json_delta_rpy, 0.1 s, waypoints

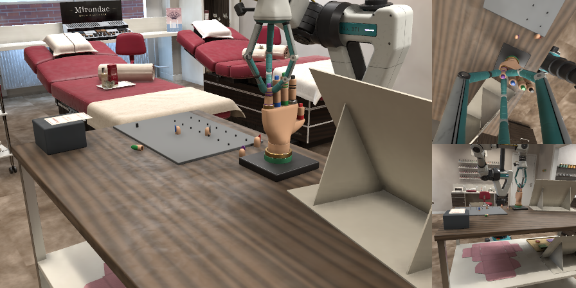R 462 36 1062, 2 1 -100, -98 20 -2, 12, tips 0 -15 198, 10 5 197, -10 5 198. Base. Camera 1196 757 1285, -59 -74 -33, -78 63 -2

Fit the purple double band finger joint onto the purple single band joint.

{"arm": {"position": {"x": -0.7, "y": 0.1, "z": -7.8}, "rotation": {"roll": -0.1, "pitch": 0.2, "yaw": 0.0}, "grip": 0.00, "thumb": {"thumb_x": -1.0, "thumb_y": 13.0, "thumb_z": -4.0}, "index": {"index_x": -12.7, "index_y": -8.7, "index_z": -5.9}, "middle": {"middle_x": 14.8, "middle_y": -10.9, "middle_z": -6.8}}, "base": {"forward": -0.4, "left": -0.5, "turn_left": 0.0}}
